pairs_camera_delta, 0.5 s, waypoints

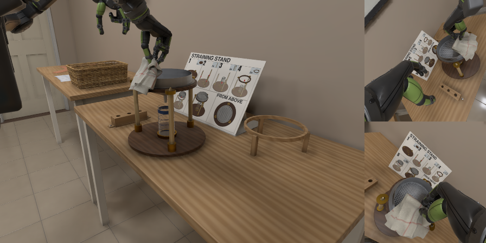R -83 -190 757, 1 93 38, 75 -25 61, 0, tips 15 31 123, 22 43 123, 4 42 123, -10 43 56, -22 42 51. L -256 -337 892, 1 93 37, -100 4 -8, 67, tips 15 -6 124, 24 -88 125, 7 -88 126, -10 -41 66, -21 -39 60. Base. Camera 395, -1 -93 -38

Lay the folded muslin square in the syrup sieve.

R: position x=+7 y=+6 z=+8 thumb thumb_x=+1 thumb_y=+13 thumb_z=-4 index index_x=-2 index_y=-4 index_z=-2 middle middle_x=+1 middle_y=-4 middle_z=-2 ring ring_x=+0 ring_y=+0 ring_z=+0 little little_x=+1 little_y=-1 little_z=+0 | L: position x=+0 y=+0 z=+0 grip=+1 thumb thumb_x=+0 thumb_y=+0 thumb_z=+0 middle middle_x=+0 middle_y=-1 middle_z=+1 little little_x=-1 little_y=+0 little_z=-1 | base forward=+0 left=+0 turn_left=+0.0
